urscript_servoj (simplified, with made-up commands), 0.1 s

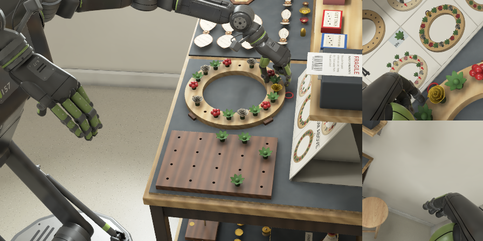R joints 106 45 -51 102 -101 115 -131, 446 -228 499, 0 0 -100, 100 0 0, 96, tips 15 -12 123, 21 106 124, 4 106 125, -13 107 122, -28 104 102. L joints 55 57 -62 51 88 -38 -16, 593 518 43, 5 -1 -100, -100 2 -5, 29, tips 15 -16 124, 15 -77 126, 7 -42 71, -10 -41 63, -22 -40 57. Torso joints 451. Base. Camera 1036 -837 1217, -37 63 -68, 90 43 -9
right: servoj([1.8449, 0.7904, -0.8928, 1.7851, -1.7582, 2.0132, -2.2780])
right: rq_move(0)
right: set_thumb([0.015, -0.012, 0.123])
right: set_index([0.021, 0.106, 0.124])
right: set_middle([0.004, 0.106, 0.125])
right: set_ring([-0.013, 0.107, 0.122])
right: set_little([-0.028, 0.104, 0.102])
left: servoj([0.9527, 0.9873, -1.0782, 0.8898, 1.5354, -0.6574, -0.2850])
left: rq_move(178)
left: set_thumb([0.015, -0.016, 0.124])
left: set_index([0.015, -0.077, 0.126])
left: set_middle([0.007, -0.042, 0.071])
left: set_ring([-0.010, -0.041, 0.063])
left: set_little([-0.022, -0.040, 0.057])
set_torso([0.451])
set_base([0.000, 0.000, 0.0000])

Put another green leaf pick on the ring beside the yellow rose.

left: servoj([0.9523, 0.9866, -1.0782, 0.8888, 1.5359, -0.6570, -0.2861])
left: rq_move(171)
left: set_thumb([0.015, -0.015, 0.125])
left: set_index([0.014, -0.078, 0.126])
left: set_middle([0.007, -0.043, 0.074])
left: set_ring([-0.010, -0.041, 0.065])
left: set_little([-0.022, -0.040, 0.059])
